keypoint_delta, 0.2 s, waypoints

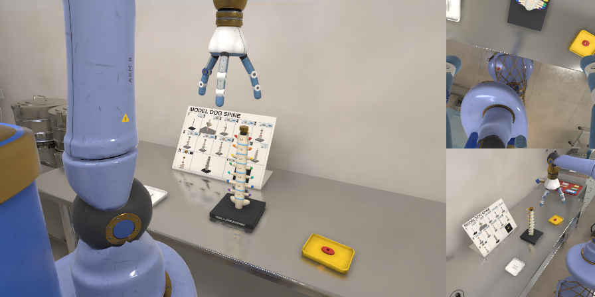R 12 105 655, 0 100 0, 76 0 -65, 142, tips 0 -82 147, 71 41 147, -71 41 147. Base. Camera 525, 1 35 94, 100 -4 0

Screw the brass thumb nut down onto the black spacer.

done
